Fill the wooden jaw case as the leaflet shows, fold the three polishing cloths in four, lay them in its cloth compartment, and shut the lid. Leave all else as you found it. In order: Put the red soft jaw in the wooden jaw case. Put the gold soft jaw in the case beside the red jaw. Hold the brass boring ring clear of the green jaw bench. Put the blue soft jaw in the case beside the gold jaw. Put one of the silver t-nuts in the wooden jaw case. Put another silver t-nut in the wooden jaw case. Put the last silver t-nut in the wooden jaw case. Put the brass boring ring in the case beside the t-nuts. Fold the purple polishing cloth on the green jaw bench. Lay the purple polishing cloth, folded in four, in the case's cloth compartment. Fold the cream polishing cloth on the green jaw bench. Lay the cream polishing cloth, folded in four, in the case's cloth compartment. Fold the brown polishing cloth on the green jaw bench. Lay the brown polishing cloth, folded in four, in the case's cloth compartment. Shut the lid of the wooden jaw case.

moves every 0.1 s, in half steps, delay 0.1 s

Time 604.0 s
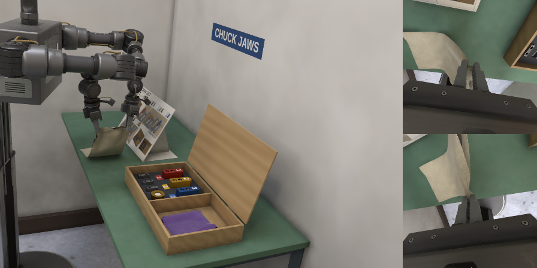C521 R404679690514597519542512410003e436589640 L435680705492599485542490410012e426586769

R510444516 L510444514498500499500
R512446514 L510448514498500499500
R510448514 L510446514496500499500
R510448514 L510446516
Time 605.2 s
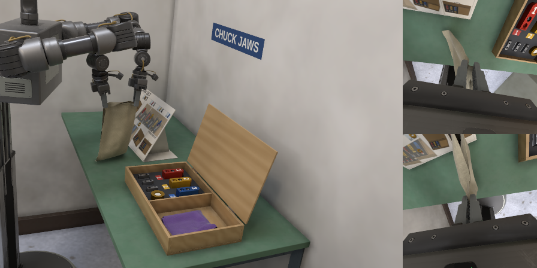C521 R411650696513597521542514410003e435561636 L442650711494598482542486410012e419566776

R516450494 L516450494
R516452496501500498500 L516452494
R516452496e490450478 L518452495
R518452495e484438478 L516452494e494462486
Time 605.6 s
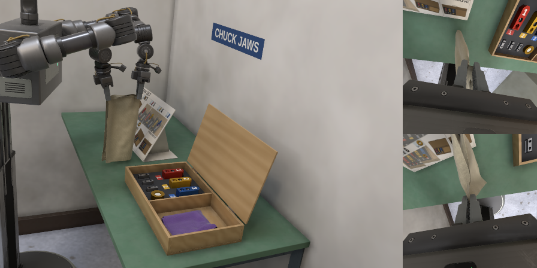C521 R414641695514597521543513411003e435555632 L445641710494598482542486410012e419560774

R518450495501502498500e484440476 L516450494501500498500e491452483
R516452494e489458476 L514452494e491446481
R514456496e494470479 L514458494e491456483
R514462496 L514462496
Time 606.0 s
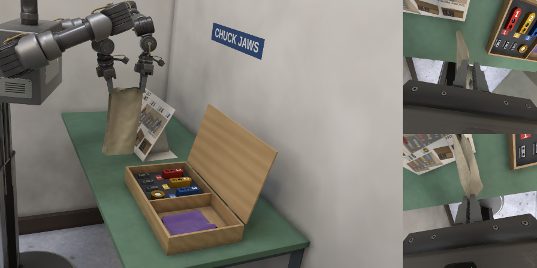C521 R417632694516596522542513410003e432545628 L448632709495598482542486410012e417552771

R509474498 L511474497
R507482498501500498500 L508482500
L502492501
hold
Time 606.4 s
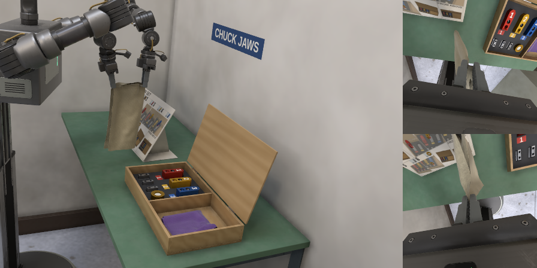C521 R419627694516596522542513410003e431541625 L451627708495598482542486410012e417548769

hold
R500500500
hold
hold
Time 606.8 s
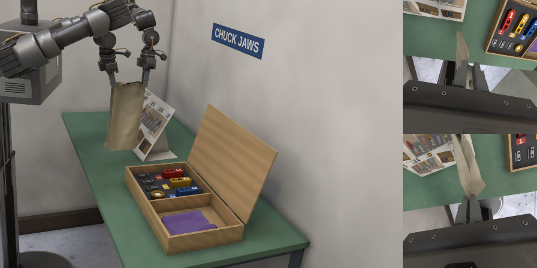C521 R419626693517596522542513410003e431541625 L451626708495598482542486410012e416548769

hold
hold
hold
hold
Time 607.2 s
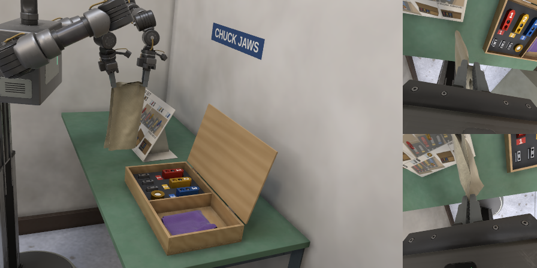C521 R419626694516596522542513410003e431541625 L451626708495598482542486410012e416548769

R500496500 L502496499
R502494499 L502494499
R502488499 L504488499
R504484499 L504484499
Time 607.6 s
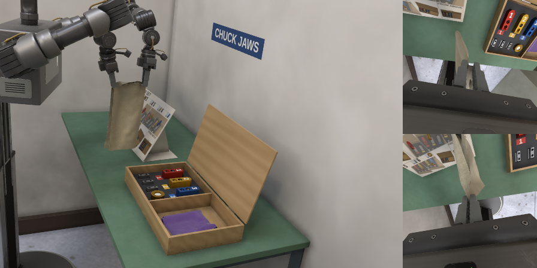C521 R420626694516596522542513410003e431541625 L451626708495598482542486410012e416547769

R504478499 L507478498
R507474498502500501500 L505474497
R507472498 L507472498
R509472498 L507472498e491470487
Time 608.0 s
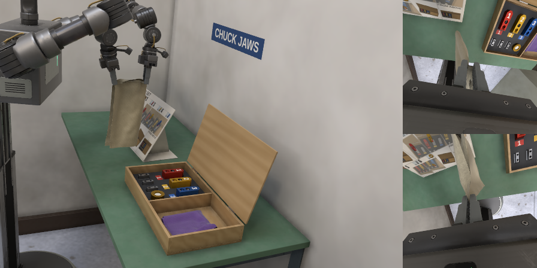C521 R420622693516596522542513410003e430539623 L452622708495598482542486410012e416545768

R507476498 L507476498502500501500e490468484
R506478500 L506478500e490470486
R502484499 L504484501e494484492
R502488501 L504490501e495490496
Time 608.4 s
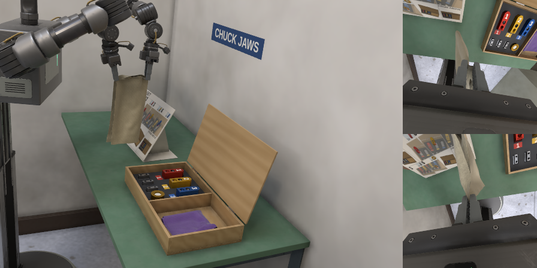C521 R422618693516596523542514410003e430537621 L453618708495598482542486410012e414540766

L502496501
hold
hold
hold
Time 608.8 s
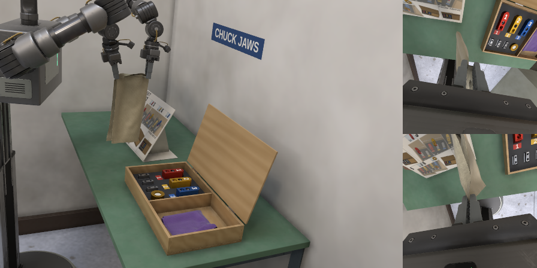C521 R422616693516596523542514410003e429536621 L454616708495598483542486410012e414539765

hold
hold
hold
B500500499
B501500494
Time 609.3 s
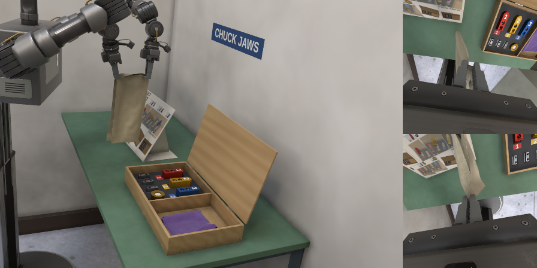C521 R422616693516596523542514410003e429536621 L454616708495598483542486410012e414539765

B501500485
B502500474
R502500494 B504500463
L502500494 B505500452
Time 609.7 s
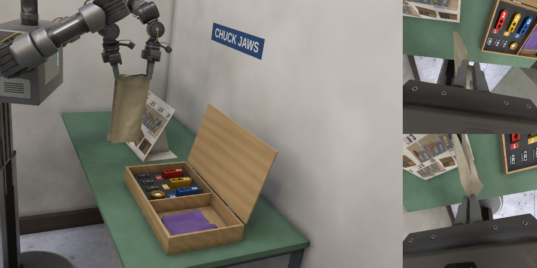C521 R424616690517596522539514409003e428536617 L456616704494598483539486409012e418539762

R503500495 L502500492 B506500442
B506500435
B507500428
B507499423
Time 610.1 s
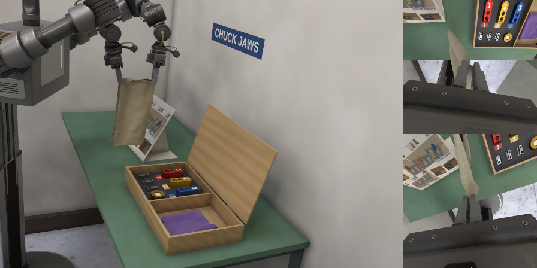C521 R431616672521596519522514403003e421536597 L465616679491598484522486403012e441539741

R498498498 L498498498 B508499419
B509499415
R500500496 B509499416
B508499417
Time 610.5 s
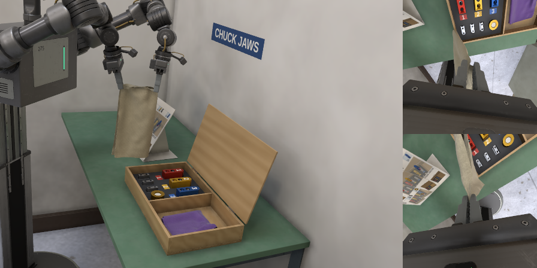C521 R434616652524596514502514401003e411536582 L469616652488598486502486401012e456539720

B508499418
B508499420
B507499425
B506499432
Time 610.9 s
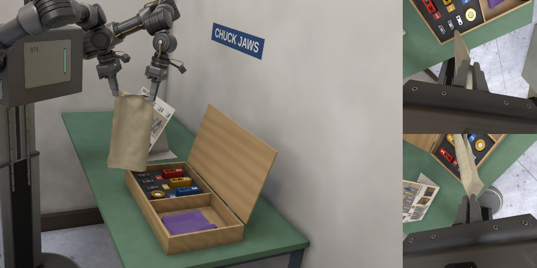C521 R433616627527596508479514403003e395536565 L467616619485598490479486403012e470539689

B506500441
B506500449
L502500504 B504500460
R500498504 B503500469
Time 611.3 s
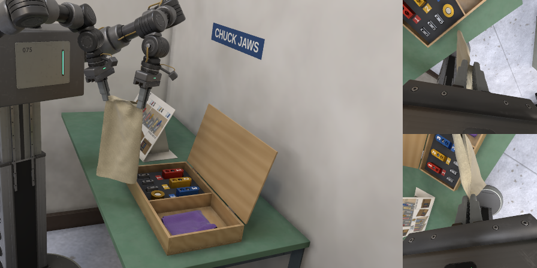C521 R429616609528596504462514408003e380536555 L461616596484598492462487408012e476539664

B502500480
L499498506
R501500504 B507500498
B519500501
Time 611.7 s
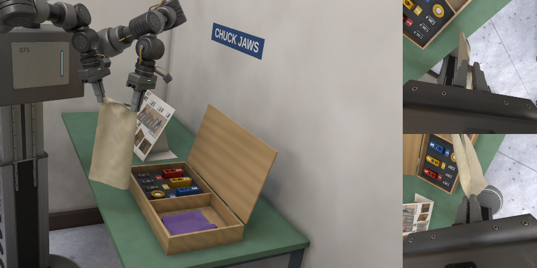C521 R426616603528596502457514411003e374536553 L457616588483598493456487411012e477539655

L504502499 B534500501
B545500501
B555500500
B560500500
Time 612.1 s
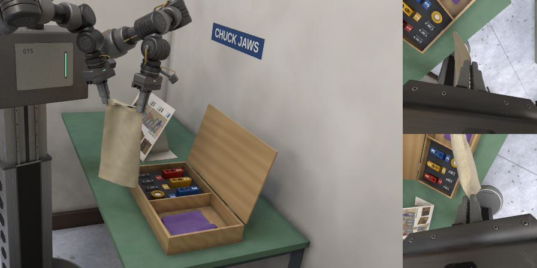C521 R434616597528596501457514411003e383536544 L465615581484598493457486411004e485539647

R502502496501500502500 B562500500
B560500500
B552500500
B543500500
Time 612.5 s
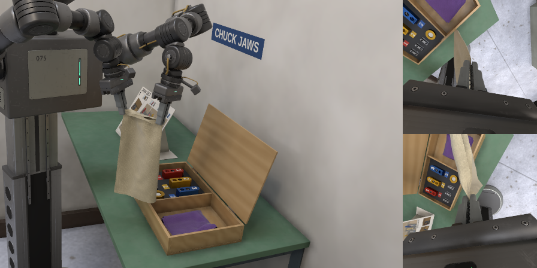C521 R452617577527596502456514411003e399536526 L483617561483598493456487411004e502539629

B530500500
B516500500
B506500505
B502500515
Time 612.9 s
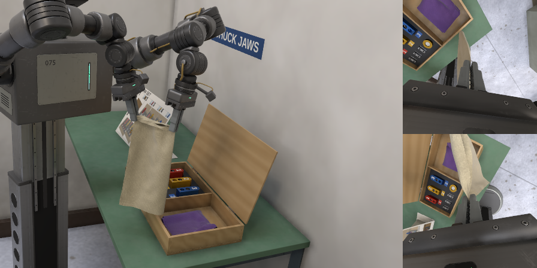C521 R462617567527596502456514411003e409536517 L493617551483598494457487411004e511539619

B503500530
R501498504 L502498506 B506500545
R510502501 B509500557
L512504500 B511501566
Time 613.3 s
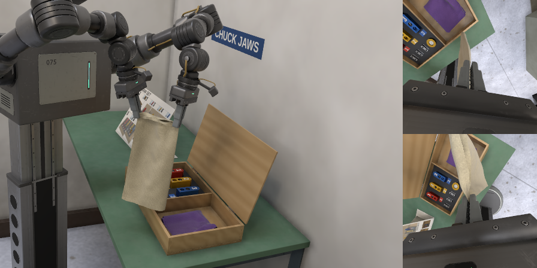C521 R464616573528596504463514408003e417536519 L496616560484598492463487408004e512539628

B512501575
B512501578
B512501580
B511501576
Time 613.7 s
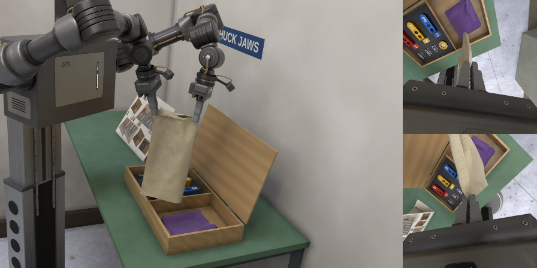C521 R477616589525596509483514403003e440536526 L511617583485598489483487402004e511539653

B511501572
B510501564
B509501555
L500500498500500500495 B506500542
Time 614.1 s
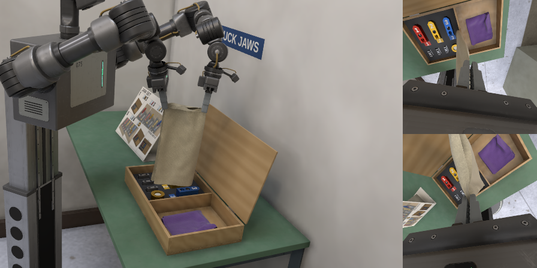C521 R483616608523596514503514401003e461536538 L518616609488598486503486401004e504539677

L496498498 B504500527
R496498496 B502500513
R496498494 L496498494
hold
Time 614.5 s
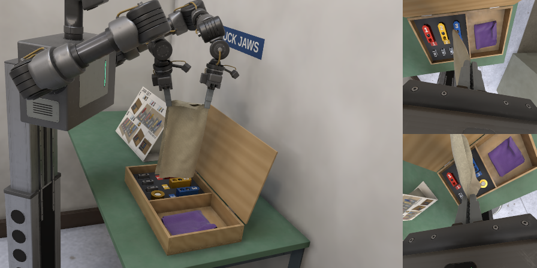C521 R485616616522596516512514402003e469536545 L520616620489598485512486402003e500539687

hold
hold
hold
hold
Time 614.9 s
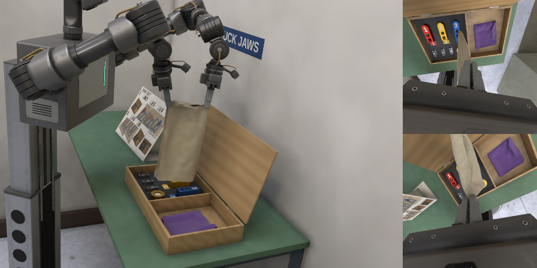C521 R485616615522596516511514402003e469536544 L520616619489598485512486402003e500539686

L498498500
hold
hold
hold
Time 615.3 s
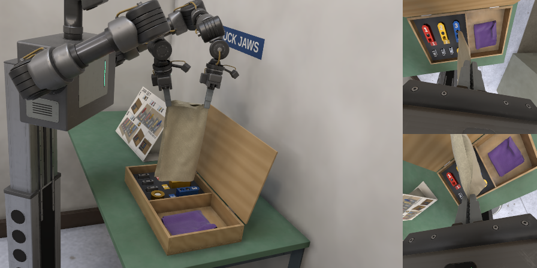C521 R485616616522596516511514402003e469536544 L520616619489598485512486402003e500539686

hold
hold
hold
hold
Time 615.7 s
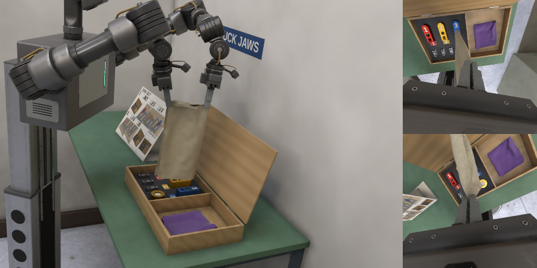C521 R485616615522596516511514402003e469536544 L520616619489598485512486402003e500539686

hold
hold
hold
hold
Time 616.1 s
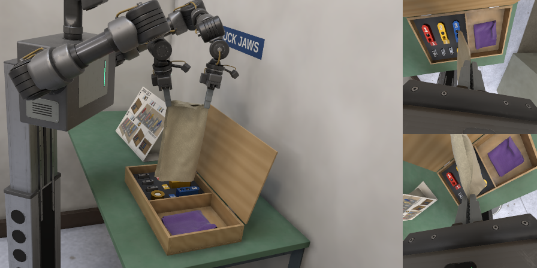C521 R485616615522596516511514402003e469536544 L520616619489598485512486402003e500539686

hold
hold
hold
hold
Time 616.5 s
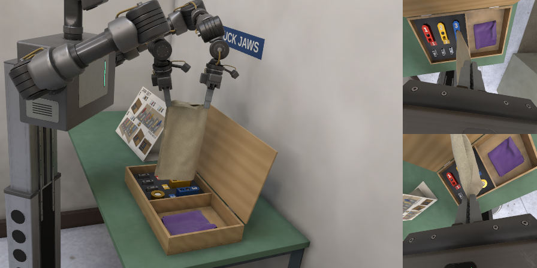C521 R485616615522596516511514402003e469536544 L520616619489598485512486402003e500539686

R500500496 L500500496
R502500490500498500500 L502500492500498500500
R505500482498496498500 L504500484498494498500
R509500472498492498500 L507500478498492496500
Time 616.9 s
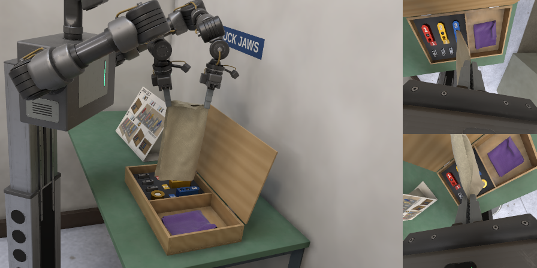C521 R485616615522596516512514402003e469536544 L520616619489598485512486402003e500539686

R511500464496492496500 L509500470496490496500
R511500458496490496500 L511500466496488496500
R513500456496490496500 L511500462496486496500
R513500454496490496500 L511500460496486494500
